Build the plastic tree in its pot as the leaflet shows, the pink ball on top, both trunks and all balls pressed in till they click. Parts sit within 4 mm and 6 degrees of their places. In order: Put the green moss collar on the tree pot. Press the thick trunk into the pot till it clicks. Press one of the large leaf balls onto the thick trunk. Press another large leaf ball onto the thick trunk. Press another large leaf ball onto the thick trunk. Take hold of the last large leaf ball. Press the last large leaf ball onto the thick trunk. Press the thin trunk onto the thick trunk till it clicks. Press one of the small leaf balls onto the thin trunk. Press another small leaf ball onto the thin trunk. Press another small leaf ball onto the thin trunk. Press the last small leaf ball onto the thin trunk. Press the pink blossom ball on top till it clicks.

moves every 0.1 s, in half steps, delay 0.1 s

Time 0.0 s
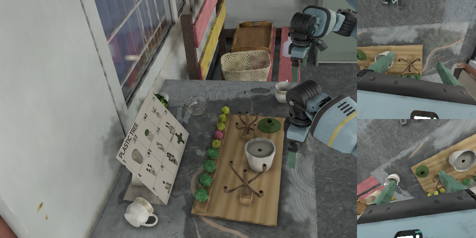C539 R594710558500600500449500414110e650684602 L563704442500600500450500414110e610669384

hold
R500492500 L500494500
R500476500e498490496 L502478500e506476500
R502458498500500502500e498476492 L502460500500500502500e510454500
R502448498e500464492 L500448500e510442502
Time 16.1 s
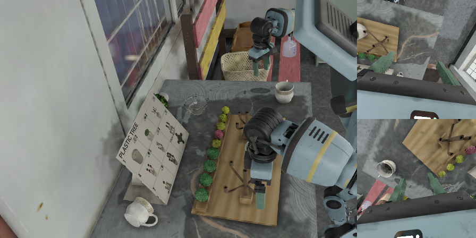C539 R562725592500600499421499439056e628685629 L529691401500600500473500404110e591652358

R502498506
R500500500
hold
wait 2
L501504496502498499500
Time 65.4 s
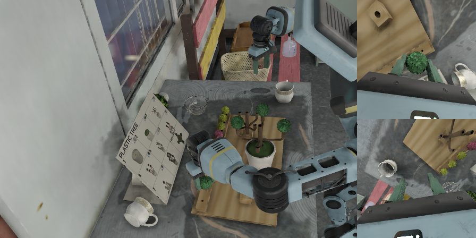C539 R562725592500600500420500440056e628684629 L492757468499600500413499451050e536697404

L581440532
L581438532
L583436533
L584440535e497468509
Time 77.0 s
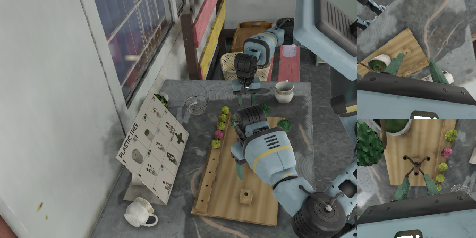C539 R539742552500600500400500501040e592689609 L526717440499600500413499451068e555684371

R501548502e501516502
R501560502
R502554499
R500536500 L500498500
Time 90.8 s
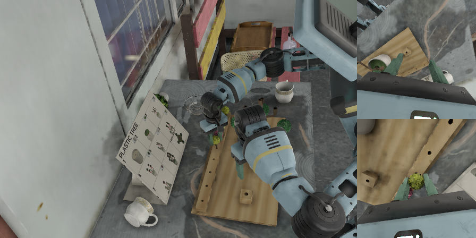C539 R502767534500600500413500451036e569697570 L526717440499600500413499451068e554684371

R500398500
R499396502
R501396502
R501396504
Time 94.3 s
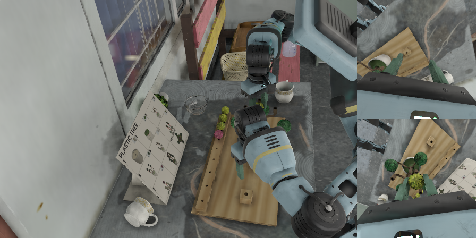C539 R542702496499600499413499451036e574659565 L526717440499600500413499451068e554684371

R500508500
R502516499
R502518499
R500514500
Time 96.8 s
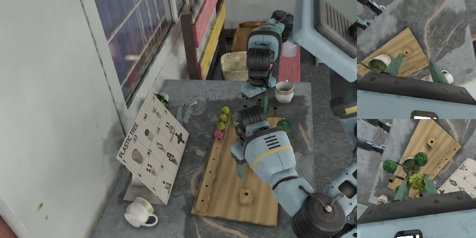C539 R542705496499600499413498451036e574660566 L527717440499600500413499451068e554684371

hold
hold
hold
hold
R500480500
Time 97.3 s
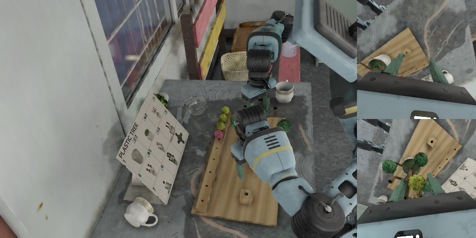C539 R542706496499600499413498451054e574660566 L526717440499600500413499451068e554684371

R499460502
R492446521
R482448545
R470474574
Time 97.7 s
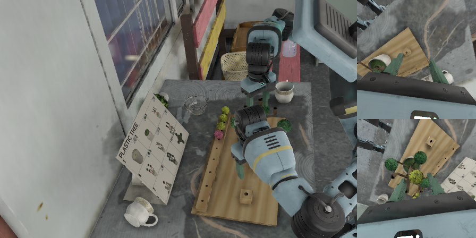C539 R541699497499600499413498451054e576657566 L526717439499600500413499451068e554684371

R461508591
R459544590501500498500
R463568578
R466582567
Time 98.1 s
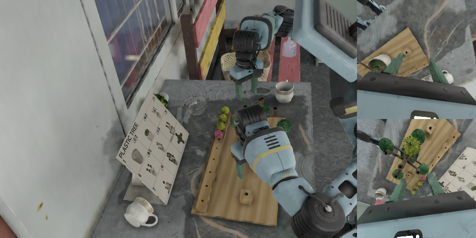C539 R533699515499600499413499451054e577660576 L526717440499600500413499451068e554684371

R469588562e505544543
R470590559e505542538
R473586561
R471586561
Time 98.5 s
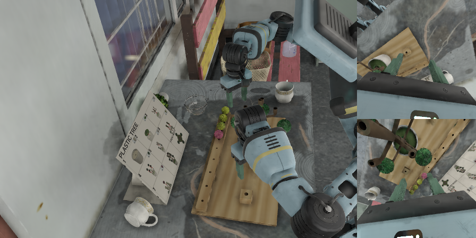C539 R525720530500600500413500451054e578673587 L526717440499600500413499451068e555684371

R471588563
R471586561
R471588561
R471590561
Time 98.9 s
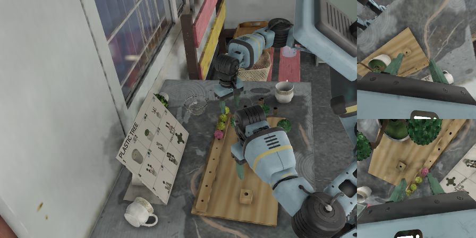C539 R520736542500600500413500451054e579681591 L526717440499600500413499451068e555684371

R471588561
R473586561
R476582558
R482564545
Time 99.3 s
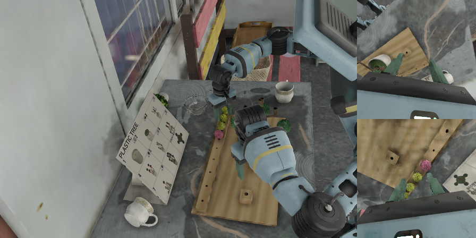C539 R512758556500600499413500451054e579694594 L526717440499600500413499451068e555684371

R488540531
R493520517502500499500
R498510507
hold
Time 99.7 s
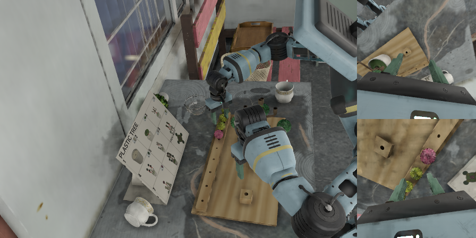C539 R510766562500600500413500451054e579697593 L526717440499600500413499451068e555684371

hold
R500500500
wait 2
R502510499
R502524499
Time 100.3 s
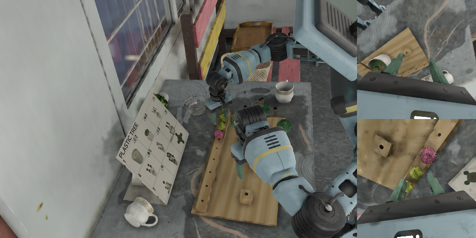C539 R510767562500600500413500451054e579698593 L526717440499600500413499451068e554684371

R502538499
R502546499
R502542499
R500530500
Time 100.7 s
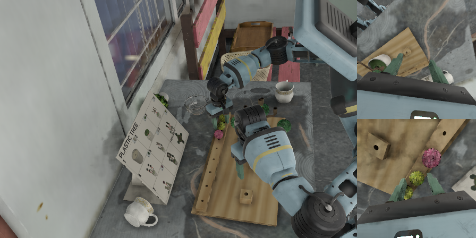C539 R510775562500600500413500451054e579702592 L526717440499600500413499451068e554684371

R500516500
hold
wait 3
R500500500500500500471
hold
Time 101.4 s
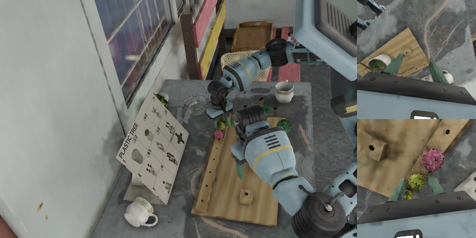C539 R510777562500600500413500451053e579703591 L526717440499600500413499451068e554684371

hold
hold
hold
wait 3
R500482500
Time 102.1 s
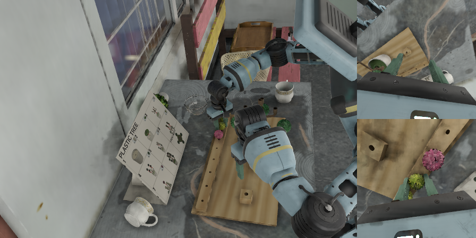C539 R511777562500600500413500451036e579703591 L526717440499600500413499451068e554684371

R501460498
R506436492e505460515
R516424483e505452517
R526414469e510450518
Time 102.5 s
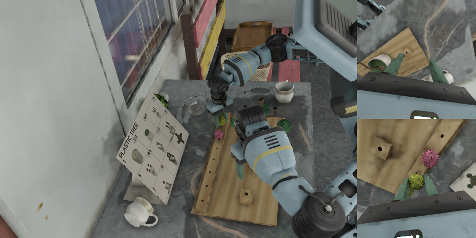C539 R512765560500600500413500451036e580696594 L526718440499600500413499451068e554684371

R535410458e511450515
R539412450
R541414450
R541414450
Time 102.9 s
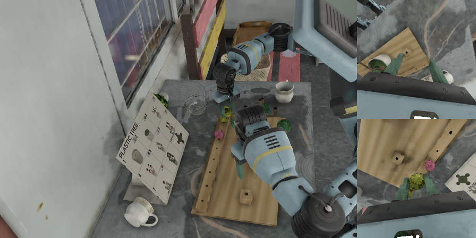C539 R520746551500600500413500451036e582686597 L526717440499600500413499451068e554684371

R541414450
R541414448
R541416448
R541414450e504448484
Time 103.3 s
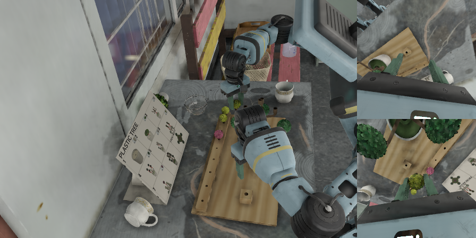C539 R529728540500600500413500451036e582676596 L526717440499600500413499451068e554684371

R539414450
R539416448
R541420448
R541412448
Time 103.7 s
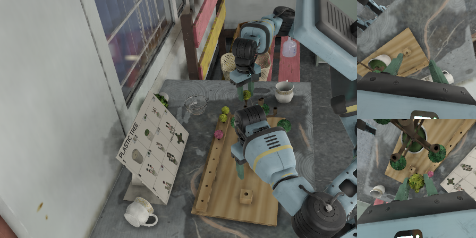C539 R538709529500600500413500451036e583666591 L526718440499600500413499451068e555684371

R542414447
R547424442e503448463
R553440434e502452460
R559464426e497464457
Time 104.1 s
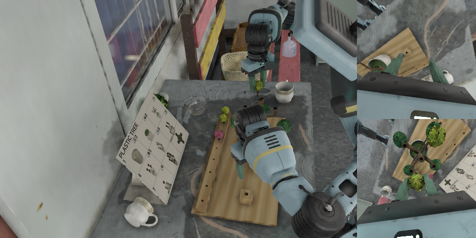C539 R549693517500600500413500451036e583655583 L526717440499600500413499451068e554684371

R557488428499500498500e494476460
R542512447
R525524472
R510518491
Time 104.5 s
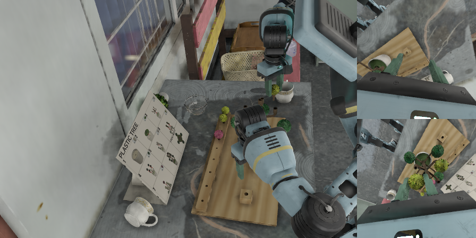C539 R558693506501600501413501451036e582652578 L527717439499600500413499451068e554684371

hold
R500502500
hold
R501500502
hold
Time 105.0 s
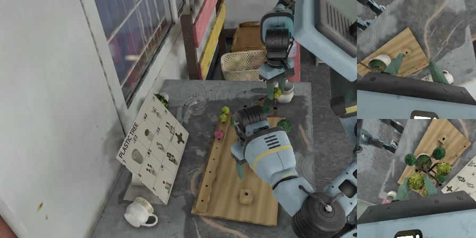C539 R559695505501600500413501451036e582653577 L526717440499600500413499451068e554684371

hold
hold
R500510500
R502522499
R502528499
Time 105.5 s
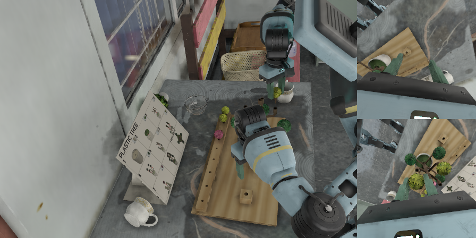C539 R559696505501600500413501451036e581654578 L527717439499600500413499451068e554684371

R500526500
R500522500
R500518500
hold
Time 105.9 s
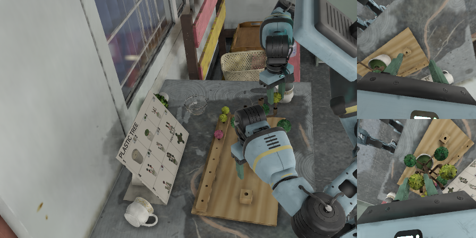C539 R559701505501600500413501451036e581656578 L526717440499600500413499451068e554684371

hold
hold
R500508500
R500518500
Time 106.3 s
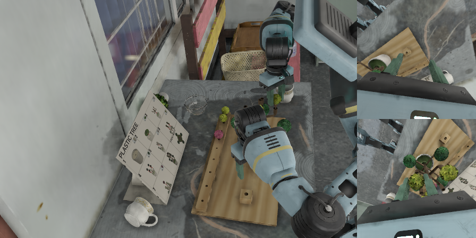C539 R559703505501600500413501451036e580656579 L526717439499600500413499451068e554684371

R500518500
R500514500
hold
R501506502
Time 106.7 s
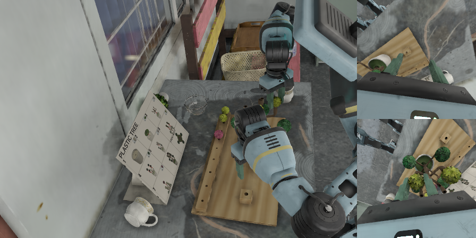C539 R559705505501600500413501451036e580658579 L527717439499600500413499451068e554684371

R500508500
hold
hold
R500504500
R500500500
hold
R500498500
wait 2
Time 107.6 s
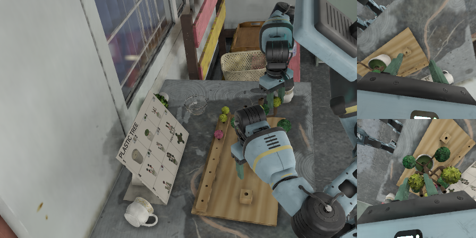C539 R559705505501600500413501451036e580658579 L526717440499600500413499451068e554684371

hold
R502498501500500500518
hold
R500500500
hold
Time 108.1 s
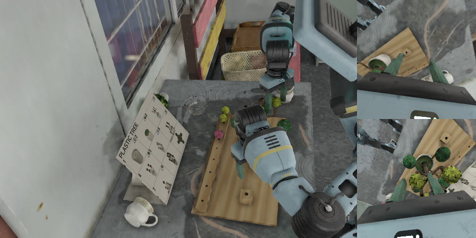C539 R559705505501600500413501451054e580658579 L527717440499600500413499451068e554684371

hold
hold
R501480502
R497458505
R487446519e516474505
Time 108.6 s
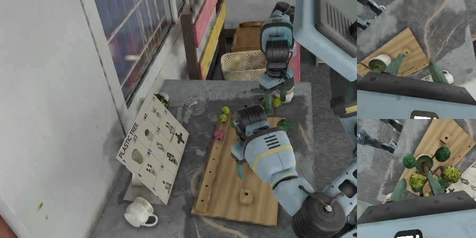C539 R559702505501600500413501451054e580656579 L526717440499600500413499451068e554684371

R476446539
R461468564
R450498584
R449528587
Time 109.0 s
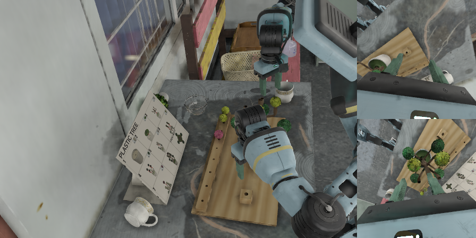C539 R553693515501600500413501451054e584656585 L527717439499600500413499451068e554684371

R453548579
R458566569
R461578562
R460582560e509544535
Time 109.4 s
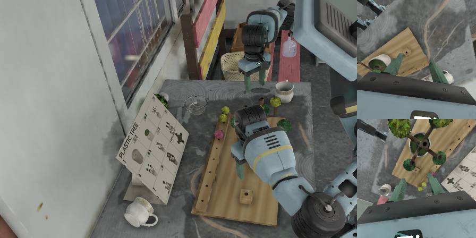C539 R542705532501600500413501451054e585666595 L527717440499600500413499451068e554684371

R460582560e509540531
R462582560
R464582561
R466582561501500502500
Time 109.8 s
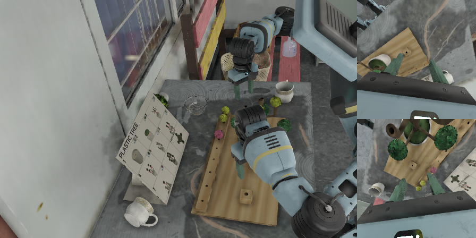C539 R534723544501600500413501451054e586675600 L526717440499600500413499451068e554684371

R466584561
R465584557
R465582557
R466580559
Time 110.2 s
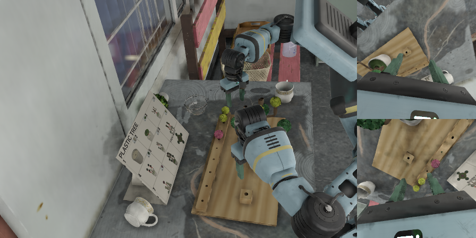C539 R526741557501600500413501451054e587685604 L526717440499600500413499451068e554684371

R467578562
R465580565
R464578561e494534494
R472562546
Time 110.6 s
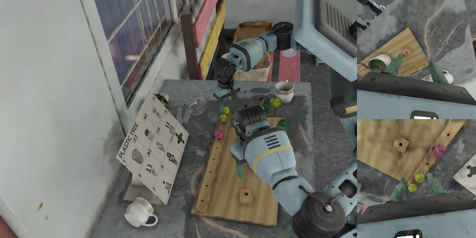C539 R518758571501600500413501451054e586694603 L526717440499600500413499451068e554684371

R482540529
R490520514
R495508506
hold
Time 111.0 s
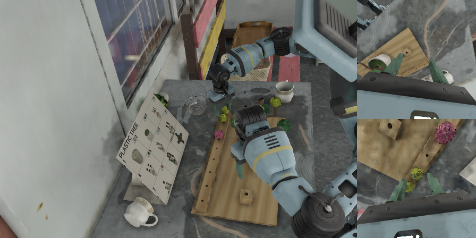C539 R514766576501600500413501451054e585697602 L526717440499600500413499451068e554684371

hold
R499500498
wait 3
R500510500
R500524500
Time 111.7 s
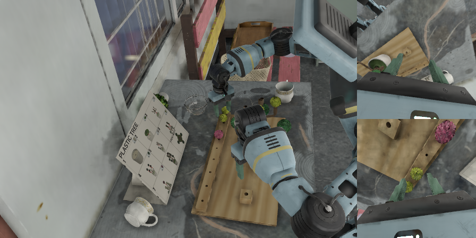C539 R514766576500600500413500451054e585697602 L526717440499600500413499451068e554684371

R501538498
R501544498
R500538500
R501528502
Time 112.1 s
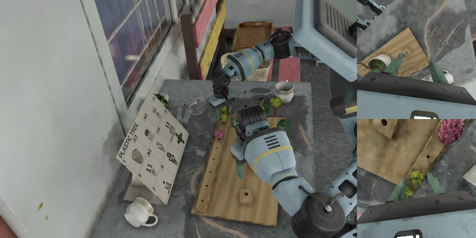C539 R514774576501600500413501451054e585702600 L526717440499600500413499451068e554684371

R500514500
R500506500
hold
R498500501
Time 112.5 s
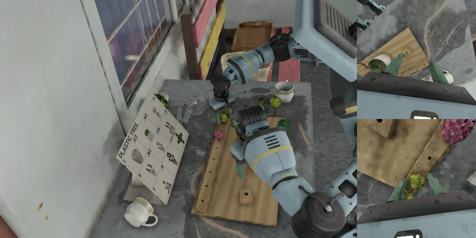C539 R514777576500600500413500451054e585703600 L526717440499600500413499451068e554684371

hold
R500500500
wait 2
R500500500500500500471
hold
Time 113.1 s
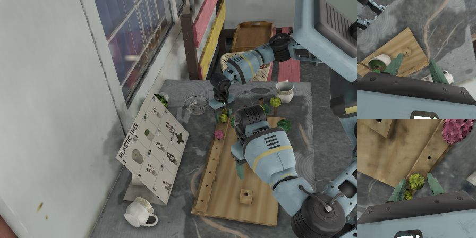C539 R514777576500600500413500451054e584703600 L526717440499600500413499451068e554684371

hold
hold
hold
hold
R500482500
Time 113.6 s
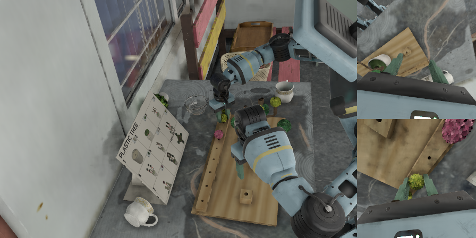C539 R514777576500600500413500451036e584703600 L526717440499600500413499451068e554684371

R501462498
R502438493
R505426484
R508418466
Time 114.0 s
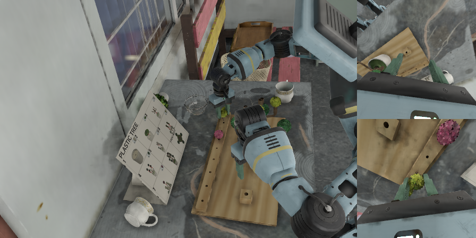C539 R515765574500600500413500451036e585697602 L526717440499600500413499451068e554684371

R511418448
R512416438
R516418435e492452488
R516418437
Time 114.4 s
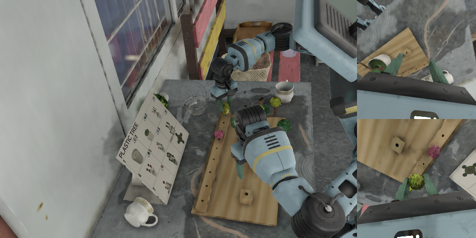C539 R517750564500600500413500451036e585690601 L526717440499600500413499451068e554684371

R517416438
R516416437
R518416436
R521418437
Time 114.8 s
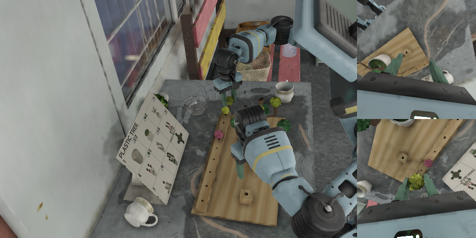C539 R522729549500600500413500451036e582678596 L526717440499600500413499451068e554684371

R521420437
R519420438
R517420438
R517424432498500501500e492452459
